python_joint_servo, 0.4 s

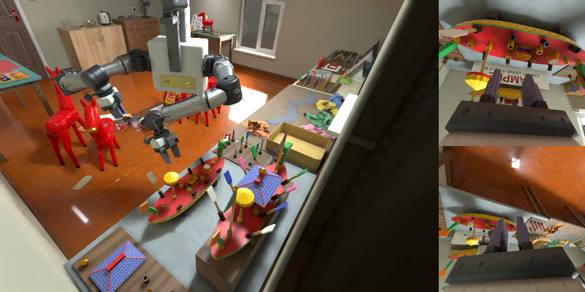R joints 80 42 -65 108 -79 100 150, 473 -158 1080, -13 24 -96, -99 -14 10, 20. L joints 95 17 -108 86 74 -92 131, 594 104 963, 24 41 -88, -87 50 0, 40. Torso joints 322. Base. Camera 1232 347 1552, -78 -6 -62, -11 99 4
right.servo_j([1.388, 0.732, -1.134, 1.893, -1.378, 1.738, 2.626])
right.gripper.move(0.020)
left.servo_j([1.659, 0.290, -1.884, 1.505, 1.299, -1.604, 2.280])
left.gripper.move(0.040)
torso.move(0.322)
base.move(0.000, 0.000, 0.000)

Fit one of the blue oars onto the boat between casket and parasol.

right.servo_j([1.387, 0.732, -1.134, 1.893, -1.379, 1.738, 2.625])
left.servo_j([1.700, 0.558, -1.917, 1.809, 1.265, -1.587, 2.320])
